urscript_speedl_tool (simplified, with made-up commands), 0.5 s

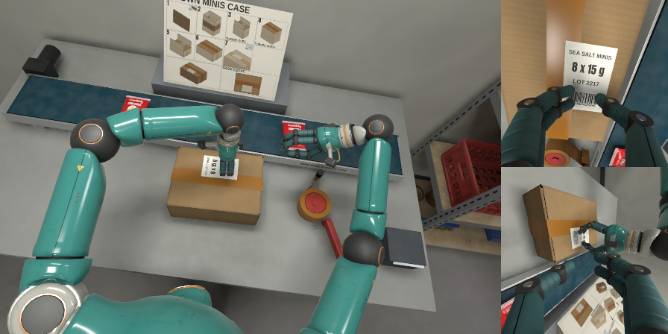R 189 696 425, -81 59 5, -59 -81 4, 28, tips 0 -23 145, 12 22 147, -12 22 147. L 19 820 432, 1 100 0, -3 0 100, 29, tips 0 24 145, 12 -22 146, -12 -22 147. Base. Camera 1745, 10 88 46, 99 -11 0

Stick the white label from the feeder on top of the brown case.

right: speedl(in_tool([0.000, 0.000, 0.000, 0.00, 0.00, 0.00]), a=5)
right: rq_move(197)
right: set_thumb([0.000, 0.000, 0.000])
right: set_index([0.000, 0.000, 0.000])
right: set_middle([0.000, 0.000, 0.000])
left: speedl(in_tool([-0.028, -0.001, 0.030, 0.00, 0.00, 0.00]), a=5)
left: rq_move(196)
left: set_thumb([0.000, 0.000, 0.000])
left: set_index([0.000, 0.000, 0.000])
left: set_middle([0.000, 0.000, 0.000])
set_base([0.000, 0.000, 0.000])
